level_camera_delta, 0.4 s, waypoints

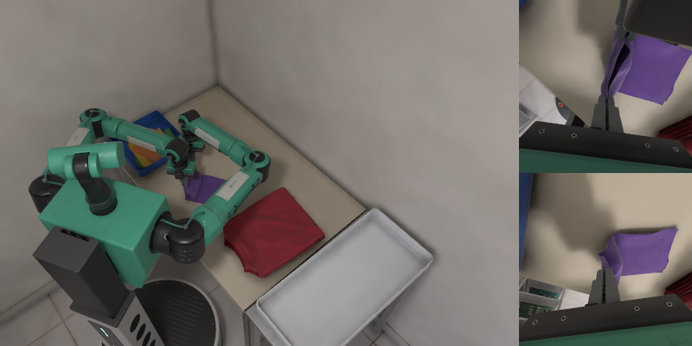R -294 1430 1170, -4 96 -29, 99 0 -16, 2. L -315 1432 1066, 0 100 0, 99 0 -14, 2. Base. Camera 1543, 0 79 61, 100 0 0

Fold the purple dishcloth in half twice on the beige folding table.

R502500500500500500498 L500499500500500499499 B500500500
